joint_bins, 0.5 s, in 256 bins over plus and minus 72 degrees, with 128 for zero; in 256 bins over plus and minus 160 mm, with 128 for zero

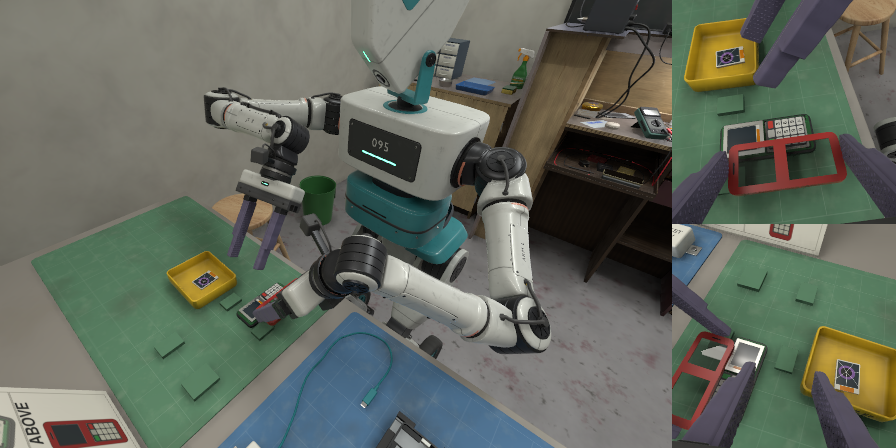R joints 97 30 -85 120 62 -85 -104, 501 -41 85, 61 16 -78, 25 -97 -1, 58. L joints 58 34 -42 99 -90 88 -33, 486 60 42, 4 -64 -77, -100 -7 1, 113. Torso joints 203. Base. Camera 726 409 538, -58 -54 -61, -70 71 4

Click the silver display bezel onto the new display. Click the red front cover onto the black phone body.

130 146 133 142 135 132 117 115 133 117 122 116 122 125 127 204 128 128 128 128
